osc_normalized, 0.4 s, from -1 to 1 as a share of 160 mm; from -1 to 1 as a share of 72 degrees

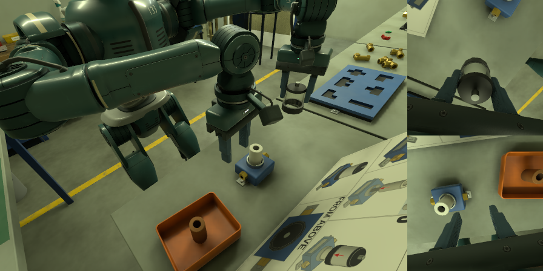R 506 -59 138, 1 0 -100, 0 -100 0, 50. L 515 189 154, -1 0 -100, -98 -20 1, 51. Base. Camera 701 -312 455, -58 50 -65, 71 69 -10

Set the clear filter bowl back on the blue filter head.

[-0.064, -0.560, 0.058, 0.000, 0.000, 0.000, 0.10, -0.008, -0.608, -0.023, 0.001, -0.005, -0.024, 0.26, 0.000, 0.000, 0.000]
